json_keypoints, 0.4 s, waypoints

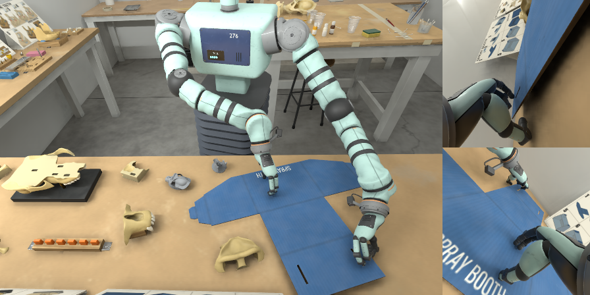R 439 240 15, 0 0 -100, 86 50 0, 53, tips 12 6 105, 18 72 105, 3 71 105. L 621 516 14, 61 32 -73, -74 56 -37, 28, tips 12 -11 91, 13 -68 91, 5 -36 62. Base. Camera 973 271 655, -70 -24 -67, -29 96 -4
{"right": {"points": [439.5, 240.3, 134.5, 407.3, 221.8, 14.6, 470.6, 258.8, 14.4], "thumb": [11.9, 5.9, 104.8], "index": [17.7, 72.3, 105.0], "middle": [3.5, 71.2, 104.6]}, "left": {"points": [548.4, 478.2, 101.7, 603.5, 529.8, 5.4, 639.0, 503.0, 23.2], "thumb": [12.4, -11.4, 90.9], "index": [13.0, -67.5, 91.2], "middle": [5.3, -36.4, 61.9]}, "base": [0.0, 0.0, 0.000]}

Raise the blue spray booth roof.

{"right": {"points": [440.1, 239.4, 123.7, 406.7, 220.1, 3.9, 472.4, 258.3, 3.6], "thumb": [12.2, 5.0, 105.0], "index": [17.5, 73.6, 105.2], "middle": [3.3, 72.9, 104.7]}, "left": {"points": [550.8, 479.8, 99.5, 605.8, 531.5, 3.2, 641.3, 504.7, 20.9], "thumb": [12.0, -11.7, 90.9], "index": [12.8, -67.5, 91.1], "middle": [5.3, -36.2, 61.3]}, "base": [0.1, 0.0, 0.000]}
